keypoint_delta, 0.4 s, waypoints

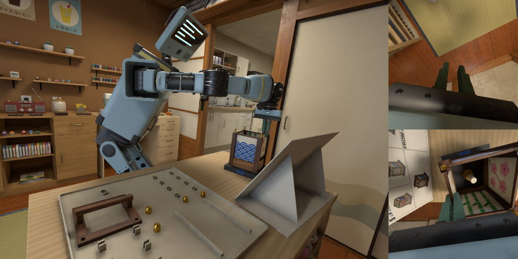R 353 157 825, 0 100 0, -80 0 60, 4. L 78 120 1528, 0 100 0, -3 0 100, 20. Base. Camera 360, 2 19 98, 100 -9 0

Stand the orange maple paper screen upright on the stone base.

R500522500496501504503501498 L500500500 B500500500
